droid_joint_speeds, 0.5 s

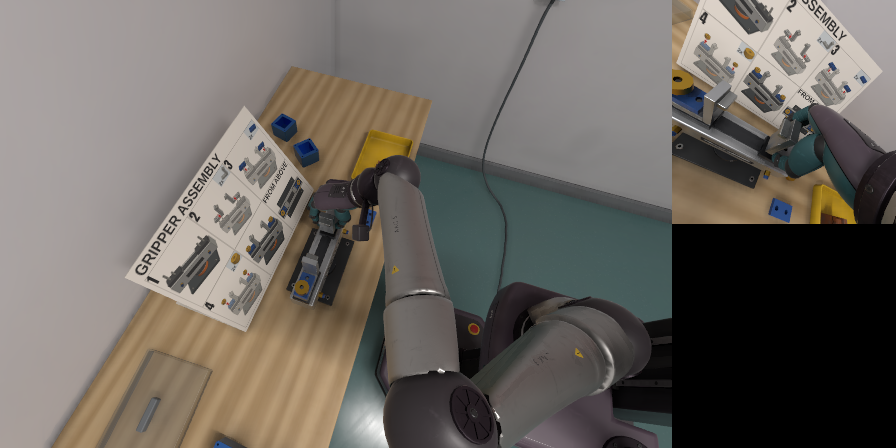R joints -36 64 -84 113 -73 -68 96, 535 -119 130, 2 3 -100, 100 -2 2, 26, tips 15 26 124, 23 66 126, 6 67 125, -10 43 55, -22 41 51. Torso joints 716. Camera 418 182 764, 14 -43 -89, -95 -32 0

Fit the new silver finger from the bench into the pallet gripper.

[0.01, 0.03, 0.06, 0.02, 0.07, 0.03, -0.03, 0.88, 0.000, 0.000, 0.000, 0.000, 0.000, 0.000, 0.000, -0.003, -0.002, 0.000, 0.000, 0.000, 0.000, 0.000, 0.000, 0.000]
